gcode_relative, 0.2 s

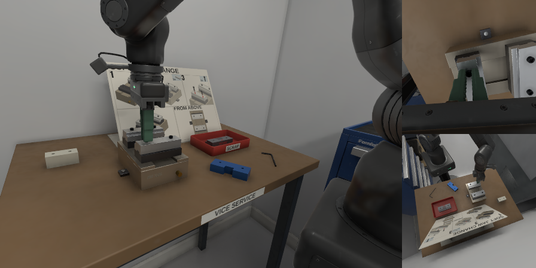R 505 176 114, 0 0 -100, 94 -33 0, 8. Camera 133 419 265, 62 -72 -31, -74 -67 7

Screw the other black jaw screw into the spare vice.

G91 G1 X-0.2 Y0.6 Z0.0 A0.1 B0.2 C-24.0 S0.0
